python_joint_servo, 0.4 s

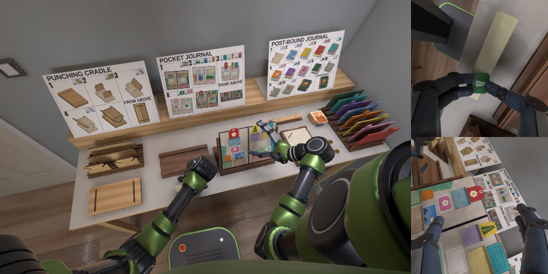R joints 44 -6 113 48 -114 -52, 462 -296 1035, 75 63 -19, 41 -24 88, 126, tips 0 -74 146, 12 73 147, -12 73 147. L joints -46 0 99 -31 -88 -117, 377 -25 861, -16 2 -99, 93 35 -14, 15, tips 0 16 129, 12 -16 130, -12 -16 130. Torso joints 712. Base. Camera 100 -14 1704, 52 -9 -85, -18 -98 0
right.servo_j([0.764, -0.111, 1.972, 0.831, -1.990, -0.904])
right.gripper.move(0.126)
right.move_thumb(0.000, -0.074, 0.146)
right.move_index(0.012, 0.073, 0.147)
right.move_middle(-0.012, 0.073, 0.147)
left.servo_j([-0.800, -0.003, 1.721, -0.534, -1.535, -2.037])
left.gripper.move(0.015)
left.move_thumb(0.000, 0.016, 0.129)
left.move_index(0.012, -0.016, 0.130)
left.move_middle(-0.012, -0.016, 0.130)
torso.move(0.712)
base.move(0.000, 0.000, 0.000)

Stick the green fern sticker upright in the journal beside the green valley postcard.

left.servo_j([-0.801, -0.002, 1.739, -0.534, -1.552, -2.046])
left.gripper.move(0.013)
left.move_thumb(0.000, 0.015, 0.128)
left.move_index(0.012, -0.014, 0.130)
